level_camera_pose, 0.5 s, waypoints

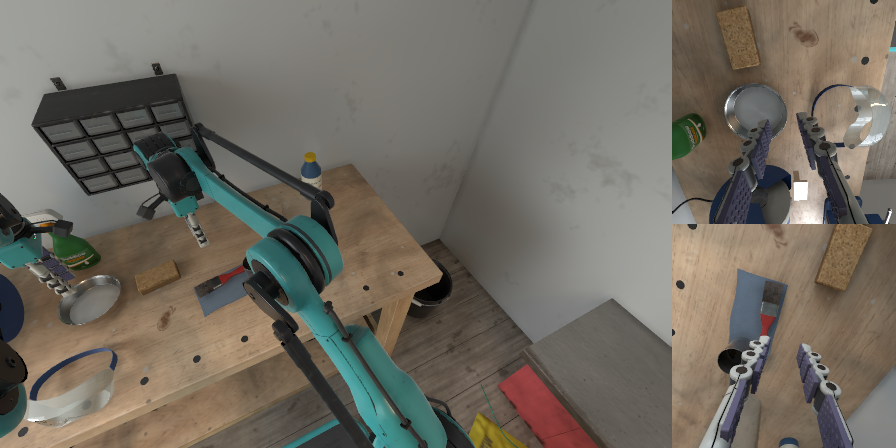R -359 611 521, 0 100 0, -61 0 79, 36. L -600 584 363, 0 100 0, 57 0 -82, 35. Camera 786, 0 74 68, 100 0 0
R410653380500600500439500579036 L350646341500600500557500418035

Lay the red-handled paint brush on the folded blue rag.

done
